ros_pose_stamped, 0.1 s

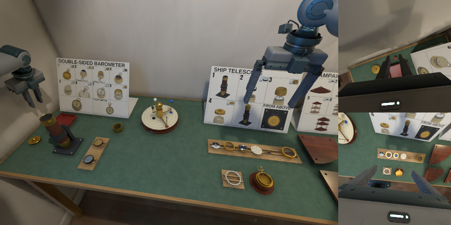R 590 -236 305, 0 0 -100, 0 -100 0, 128. L 623 772 135, 6 33 -94, 99 -17 0, 30. Base. Head 10 42. Camera 138 16 620, 73 13 -67, 17 -99 0
right_pose: {position: {x: 0.5902, y: -0.2355, z: 0.3052}, orientation: {x: 1.000, y: 0.000, z: -0.001, w: 0.001}}
right_gripper: {position: 0.1280}
left_pose: {position: {x: 0.6231, y: 0.7724, z: 0.1350}, orientation: {x: -0.754, y: -0.634, z: -0.130, w: 0.110}}
left_gripper: {position: 0.0303}
base: {forward: 0.0000, left: 0.0000, turn_left: 0.000}
head: {pan: 0.173, tilt: 0.733}

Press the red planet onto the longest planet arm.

right_pose: {position: {x: 0.5899, y: -0.2359, z: 0.3051}, orientation: {x: 1.000, y: 0.000, z: -0.001, w: 0.000}}
left_pose: {position: {x: 0.6234, y: 0.7722, z: 0.0892}, orientation: {x: -0.754, y: -0.634, z: -0.131, w: 0.109}}
base: {forward: 0.0000, left: -0.0001, turn_left: 0.000}
head: {pan: 0.171, tilt: 0.733}
